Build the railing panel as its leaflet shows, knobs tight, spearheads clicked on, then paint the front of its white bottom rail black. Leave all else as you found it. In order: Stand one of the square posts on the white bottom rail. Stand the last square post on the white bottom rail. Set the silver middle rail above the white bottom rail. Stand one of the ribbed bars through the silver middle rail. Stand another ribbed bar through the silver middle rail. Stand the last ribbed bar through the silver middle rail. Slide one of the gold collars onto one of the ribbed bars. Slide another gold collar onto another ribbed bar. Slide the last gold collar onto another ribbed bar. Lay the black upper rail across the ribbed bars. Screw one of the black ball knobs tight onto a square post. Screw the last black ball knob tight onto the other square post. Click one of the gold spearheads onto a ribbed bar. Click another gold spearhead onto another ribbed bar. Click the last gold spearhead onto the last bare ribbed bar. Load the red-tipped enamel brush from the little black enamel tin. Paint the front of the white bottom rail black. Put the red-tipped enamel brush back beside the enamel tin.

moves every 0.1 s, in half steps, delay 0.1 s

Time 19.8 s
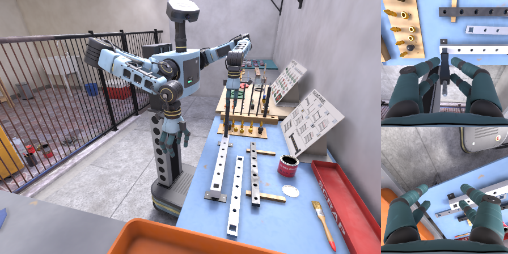C529 R483601399500600501562499578059t519462631i519537631m481537631r481463631e418518429 L552588479500600500472500404024t519521631i519481630m481479631r481521631e578522550

Lm500497500r500503500
Lt500501500
L499492502m500501500r500499500
L499478502
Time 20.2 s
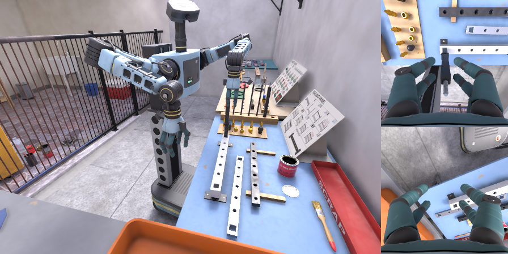C529 R483601399500600501562499578059t519462631i519537631m481537631r481463631e418518429 L552588479500600500472500404033t519525631i519475631m481474631r481526631e578522550

L499456502
L498434504
L500418504
L498410504
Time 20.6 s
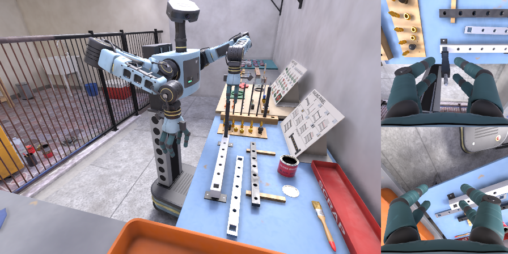C529 R483601399500600501562499578059t519462631i519537631m481537631r481463631e418518429 L552581478500600500472500404033t519525631i519475631m481475631r481525631e577520551

L498418504
L498432504
L498454504
hold
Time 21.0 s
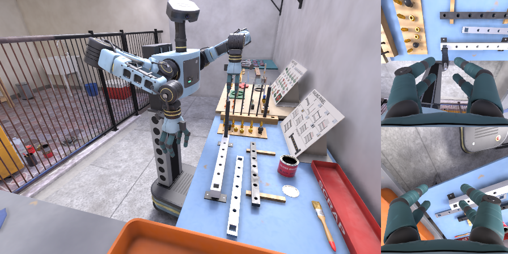C529 R483601399500600501562499578059t519462631i519537631m481537631r481463631e418518429 L552569479500600500472500404033t519525631i519475631m481475631r481525631e576516552

L499488502
hold
hold
hold
L498498504
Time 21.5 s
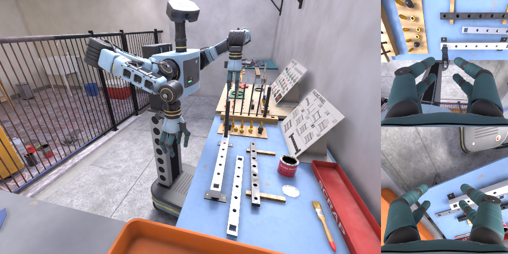C529 R483601399500600501562499578059t519462631i519537631m481537631r481463631e418518429 L552567479500600500472500404033t519525631i519475631m481475631r481525631e575515552

R499490502e503490499 L498490504e497486501
R499480502e503480499 L498480504e497476501
R499472502e503472499 L500474504e497470501
R498476504e501478498 L500478504e500476500
hold
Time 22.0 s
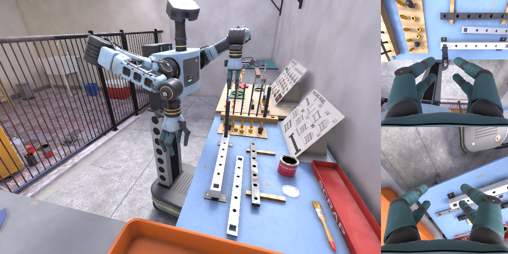C529 R483599399500600501562499578059t519462631i519537631m481537631r481463631e418516429 L552565479500600500472500404033t519525631i519475631m481475631r481525631e575512552

hold
L499498502
hold
hold
hold
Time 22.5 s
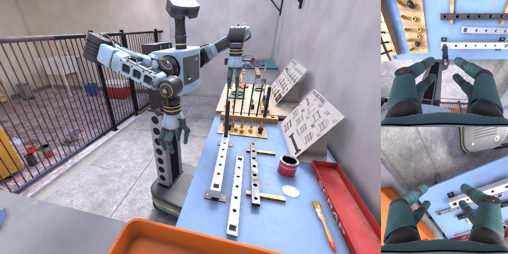C529 R483597399500600501562499578059t519462631i519537631m481537631r481463631e418514429 L552563479500600500472500404033t519525631i519475631m481475631r481525631e575510552

B501499498
B506494488
B514485473
B522475456
B528468443
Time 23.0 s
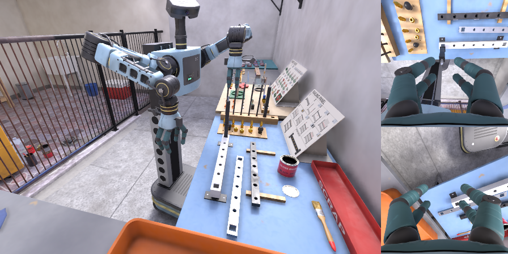C529 R479597396500600500565500576059t519462631i519537631m481537631r481463631e416514427 L551563474500600499469499405033t519525631i519475631m481475631r481525631e576510545

B532463434
B534460430
R498498504 B533461432
B530465438
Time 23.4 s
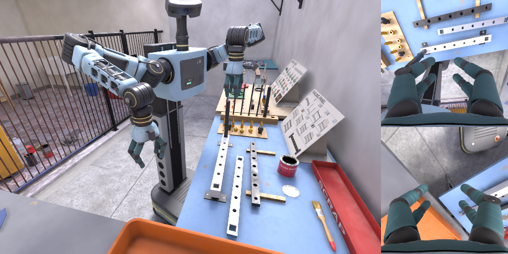C529 R458598377500600501578499563059t519462631i519537631m481537631r481463631e401514421 L544563440500600500452500412033t519525631i519475631m481475631r481525631e581510507

B524472449
B517480464
B509490482
hold
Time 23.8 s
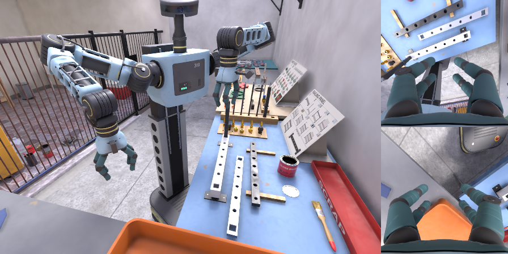C529 R438598366500600501586499551059t519462631i519537631m481537631r481463631e389514418 L532563415500600500439500420033t519525631i519475631m481475631r481525631e580510477

hold
hold
hold
hold
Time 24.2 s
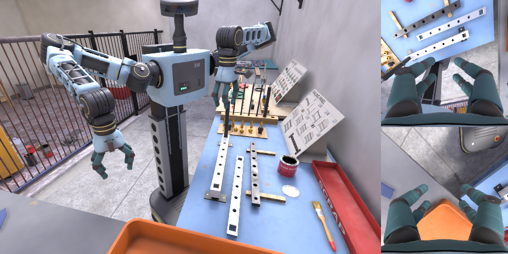C529 R437597366500600501587500550059t519462631i519537631m481537631r481463631e388514418 L531563415500600500439500421033t519525631i519475631m481475631r481525631e579510475

hold
hold
hold
L514500518
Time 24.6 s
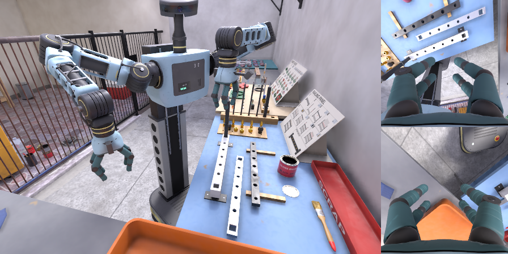C529 R437598365500600501587499550059t519462631i519537631m481537631r481463631e388514417 L531563414500600500439500421033t519525631i519475631m481475631r481525631e579510474

L527500531500498500500
L547502554500494500500
L568500577500492500500
L589502600500490500500
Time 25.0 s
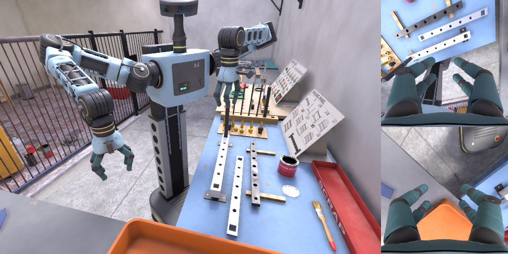C529 R437598366500600501587499550059t519462631i519537631m481537631r481463631e388514417 L534563418500600500439500420033t519525631i519475631m481475631r481525631e583511478

L606502617500490500500
L614504628502488501500e571524647
L619504632503488499500e561532660
L619504637503488499500e545540666
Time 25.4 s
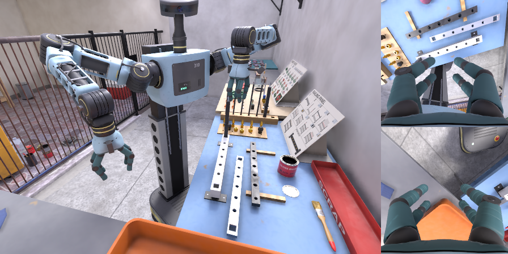C529 R437597366500600501587499550059t519462631i519537631m481537631r481463631e388514417 L549564433499600498444498417033t519525631i519475631m481475631r481525631e594513496

L619502637503488499500
L615502639503488499500
L614504641503486499500
L612504642504486500500
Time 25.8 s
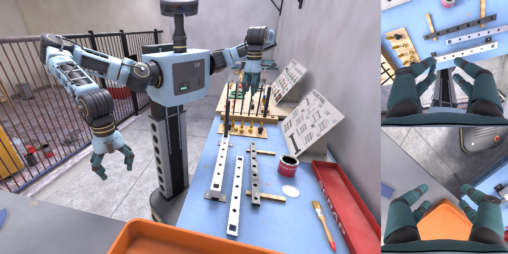C529 R437597366500600501587499550059t519462631i519537631m481537631r481463631e388514417 L568564454499600498449498414033t519525631i519475631m481475631r481525631e601520523

L611502644505486498500
L608502645505488498500
L604502643504488497500
L594502632503488499500
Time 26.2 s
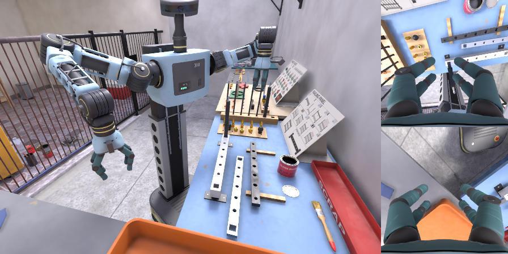C529 R437597366500600501587499550059t519462631i519537631m481537631r481463631e388514417 L585564475499600498456498410033t519525631i519475631m481475631r481525631e597533548

L582502617503490499500
L575502607503490499500e447536565
Re503494499 L580502611504490497500e440518565
L591500625504490497500e433504566
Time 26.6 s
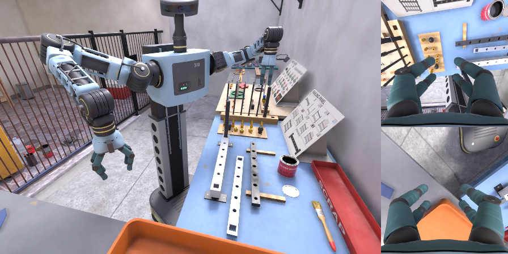C529 R437597366500600501587499550059t519462631i519537631m481537631r481463631e388514417 L599565494499600498461498408033t519525631i519475631m481475631r481525631e588543562

Re499506502 L598500638503488499500e428486563
Re497510501 L603498647503488499500e429468555
L604500649504488497500e435452544
L601502646504488497500e445438531
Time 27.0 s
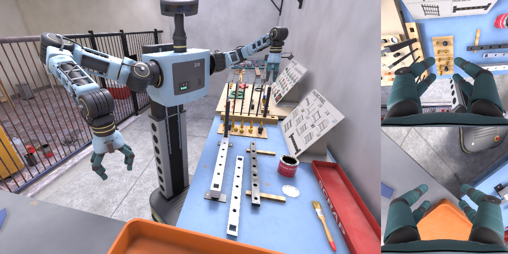C529 R437597366500600501587499550059t519462631i519537631m481537631r481463631e388514417 L614565513498600498466498406033t519525631i519475631m481475631r481525631e577543572

L590512636504490497500e449432524
L575524622504492497500e455432516
L558538610503494495500e461448512
L543548596
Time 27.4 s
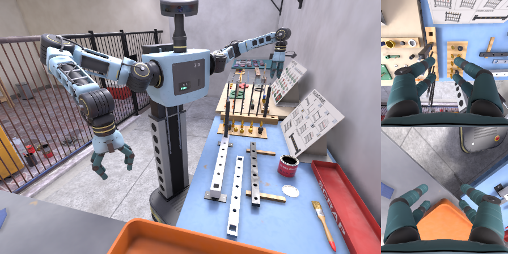C529 R437597366500600501587500550059t519462631i519537631m481537631r481463631e388515417 L628567534498600498472498404033t519525631i519475631m481475631r481525631e569533577

L529548578
L520542560
L510528538
hold
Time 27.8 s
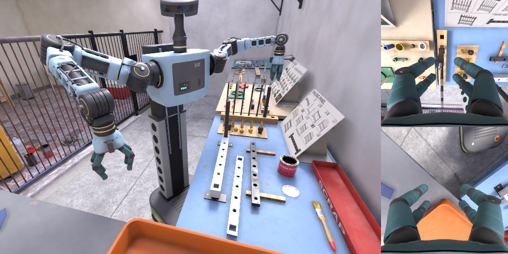C529 R437597366500600501587500550059t519462631i519537631m481537631r481463631e388515417 L634574547500600499473499404033t519525631i519475631m481475631r481525631e565530578

L501506507
hold
hold
hold
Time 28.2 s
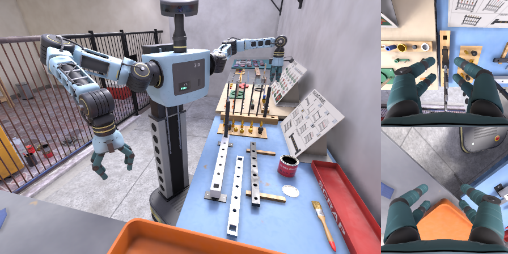C529 R437597366500600501587500550059t519462631i519537631m481537631r481463631e388515417 L635576549500600499473499404033t519525631i519475631m481475631r481525631e564530578

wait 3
L499500497
hold
hold
L498498499
hold
hold
L498512499
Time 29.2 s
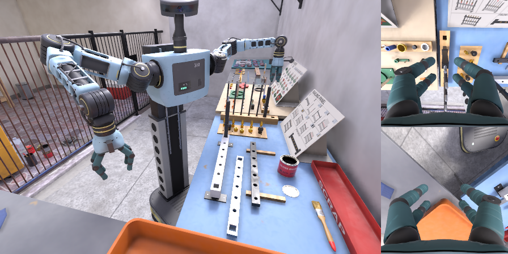C529 R437597366500600501587500550059t519462631i519537631m481537631r481463631e388515417 L635576549500600499473500404033t519525631i519475631m481475631r481525631e564530578

L496528498502500501500
L496546498
L495560497
L495562497
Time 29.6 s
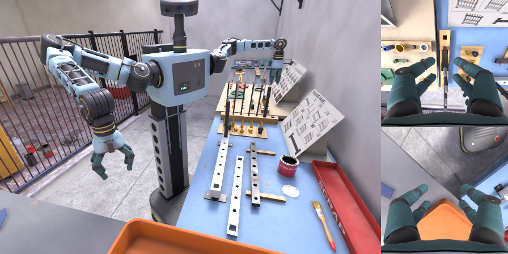C529 R437597366500600501587500550059t519462631i519537631m481537631r481463631e388515417 L634581549500600500473500404033t519525631i519475631m481475631r481525631e564530578

L496560498
L496550498
L498540499
L498526499
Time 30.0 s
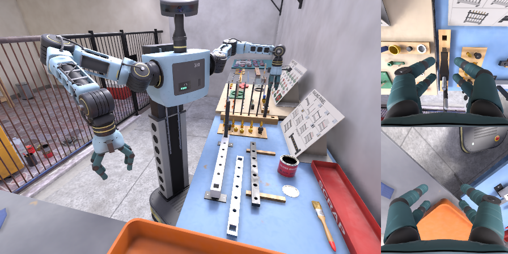C529 R437597366500600501587500550059t519462631i519537631m481537631r481463631e388515417 L634590548500600500473500404033t519525631i519475631m481475631r481525631e564530578

hold
hold
Lt500494500i500506500m500505500r500495500
Lt500488500i500512500m500511500r500489500
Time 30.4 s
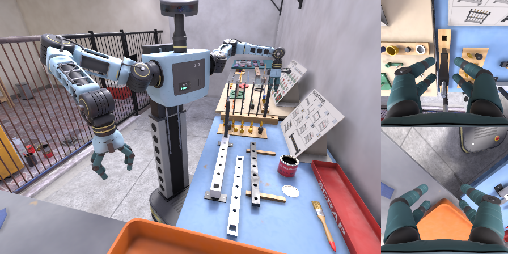C529 R437597366500600501587500550059t519462631i519537631m481537631r481463631e388515417 L634593548500600500473500404033t519525631i519475631m481475631r481525631e564530578

Lm500511500r500489500
Lt500492497i500513496m500512496r500487496
Lt500498500i500503500m500499500r500501500
Lt500491496i500514494m500515494r500485494
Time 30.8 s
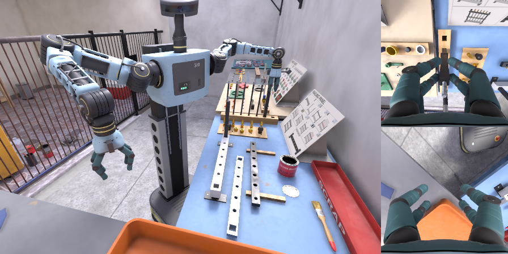C529 R437597366500600501587500550059t519462631i519537631m481537631r481463631e388515417 L634593548500600500473500404008t519512630i519489630m481484631r481516631e564530578

Lt500482491i500526485m500531484r500469484
Lt500475484i500535473m500541471r500459471
L497496501t500482489i500526481m500537476r500463476
L499482502t500485492i500522485m500534480r500467480
L499464502t500487493i500520486m500532481r500468481
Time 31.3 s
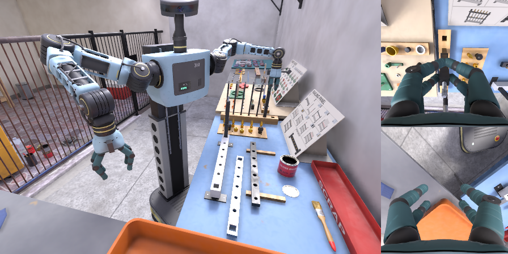C529 R437597366500600501587500550059t519462631i519537631m481537631r481463631e388515417 L634593548500600500473500404000t519506627i519497626m481485630r481515630e564530578

L500440500t500488494i500519488m500530483r500470483e500500500
L498426499t500488494i500518489m500529484r500471484
L498426499t500489495i500517490m500528485r500472485
L497438501i500516490r500473485
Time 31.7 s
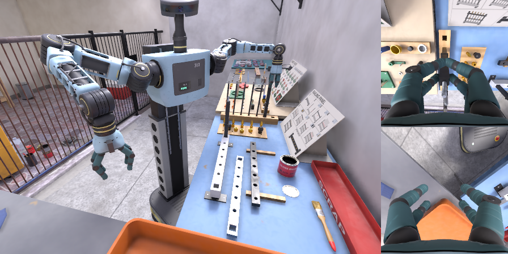C529 R437597366500600501587500550059t519462631i519537631m481537631r481463631e388515417 L634587549500600500473500404000t519507627i519496627m481485630r481515630e564530578

L497460501t500490495i500516491m500527486r500473486
Li500515491m500526487r500474487
L498490499t500491495i500514491m500525487r500475487
Lt500491496i500514492m500525488r500475488
